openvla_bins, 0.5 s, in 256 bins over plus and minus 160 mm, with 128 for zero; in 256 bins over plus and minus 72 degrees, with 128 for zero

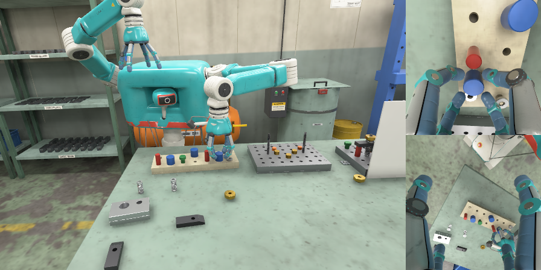R -221 -241 845, 4 93 36, 97 4 -22, 126, tips 0 -73 123, 72 0 123, 0 72 123, -72 0 123. L 54 59 795, 4 93 37, -76 -21 61, 36, tips 0 25 123, 24 0 123, 0 -24 123, -25 0 123. Base. Camera 395, -4 -93 -36

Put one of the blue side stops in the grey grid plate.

128 128 128 128 128 128 255 128 128 128 128 128 128 128 128 128 128 128 128 128 130 129 128 128 128 73 128 128 128 128 128 128 128 128 128 128 128 128 128 128 128
